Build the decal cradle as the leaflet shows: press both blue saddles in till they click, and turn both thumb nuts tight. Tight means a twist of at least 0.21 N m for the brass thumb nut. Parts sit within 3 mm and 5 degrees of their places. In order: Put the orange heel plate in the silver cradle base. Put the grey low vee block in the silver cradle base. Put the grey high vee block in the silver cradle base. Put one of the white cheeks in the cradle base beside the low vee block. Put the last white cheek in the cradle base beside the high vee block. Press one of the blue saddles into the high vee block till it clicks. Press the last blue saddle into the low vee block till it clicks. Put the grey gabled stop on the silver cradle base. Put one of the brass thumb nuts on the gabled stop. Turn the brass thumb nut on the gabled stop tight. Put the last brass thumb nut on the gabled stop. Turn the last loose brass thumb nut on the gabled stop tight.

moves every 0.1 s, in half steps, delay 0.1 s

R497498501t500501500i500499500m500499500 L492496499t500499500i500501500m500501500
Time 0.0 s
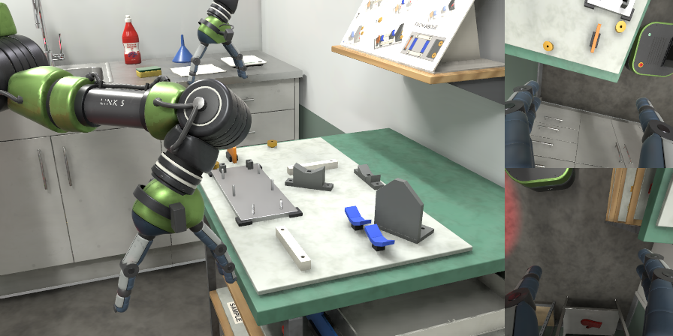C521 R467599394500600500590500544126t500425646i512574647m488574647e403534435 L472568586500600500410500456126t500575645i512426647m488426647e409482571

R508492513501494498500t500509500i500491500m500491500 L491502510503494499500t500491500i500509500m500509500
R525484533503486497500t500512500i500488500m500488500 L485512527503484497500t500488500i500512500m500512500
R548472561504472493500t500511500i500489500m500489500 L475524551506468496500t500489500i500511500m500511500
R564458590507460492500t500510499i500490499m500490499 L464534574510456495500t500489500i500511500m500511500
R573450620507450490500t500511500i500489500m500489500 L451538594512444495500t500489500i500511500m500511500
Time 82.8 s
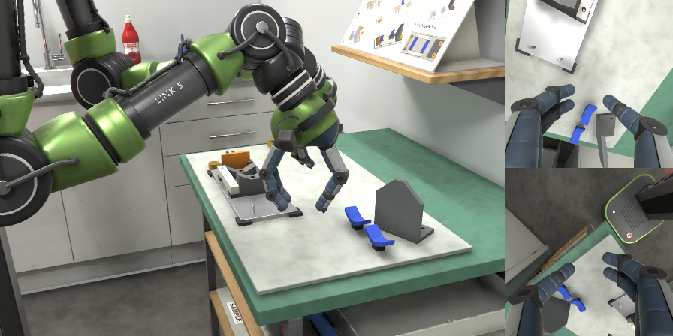C521 R513578410499600501406499533038t500472645i512527647m488527647e423551382 L529589478505600505584493554038t500528646i512473647m488473647e429549488

R529506409497516497500 L577510369499534497500
R518524445 L577512371499534497500
R507526473498504499500 L570522380499532497500
L559536393499528497500
L538546426499518497500
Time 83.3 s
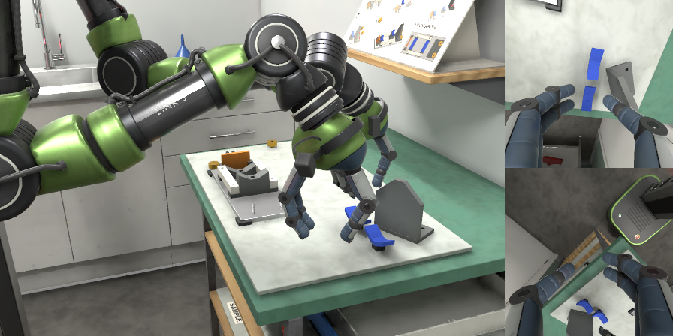C521 R517581397500600500408499540038t500472645i512527647m488527647e421551384 L545593451507600504594492532038t500528646i512473647m488473647e444542477

L519550460499510497500
L506536487
hold
L497504501
hold
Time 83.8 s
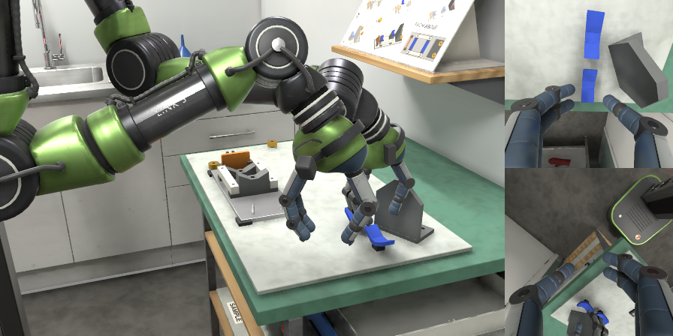C521 R517582397500600500408500540038t500472645i512527647m488527647e421551384 L547600446508600503596491528038t500528646i512473647m488473647e447540475

hold
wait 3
R496498505 L498498506
hold
hold
hold
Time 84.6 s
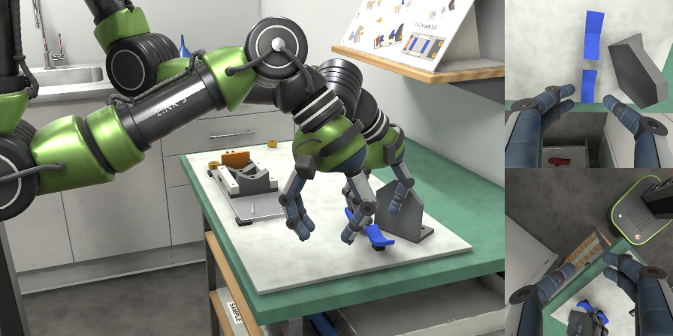C521 R517582397500600500408500540038t500472645i512527647m488527647e421551384 L547600446508600503596491528038t500528646i512473647m488473647e447540475

hold
L499518502
L501538503
L503556503
L504560501
L502554501
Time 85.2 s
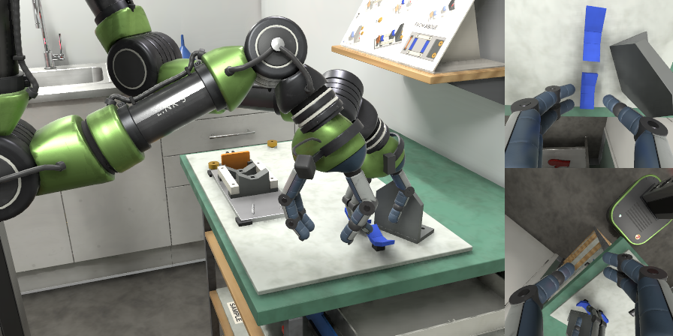C521 R517582398500600500408500540038t500472645i512527647m488527647e421551384 L548606447508600503596491528038t500528646i512473647m488473647e448539475

L497542501
L496524501
R497498501
hold
hold
